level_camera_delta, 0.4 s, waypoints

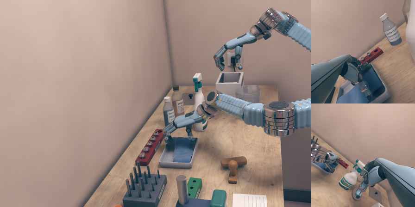R 272 414 1317, 0 100 0, -95 0 32, 58, tips 16 52 128, 25 126 127, 7 126 127, -11 127 123, -27 130 106. L 25 668 1187, 0 100 0, 97 0 -26, 81, tips 16 -41 127, 25 -138 127, 6 -138 127, -11 -138 123, -28 -142 106. Camera 714, -5 38 92, 99 13 0

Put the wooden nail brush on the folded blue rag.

R500500500500500500501t500500500i500500500m500500500r500500500l500500501 L506451494499499500507t500506499i500495500m500494500r500494500l500495500
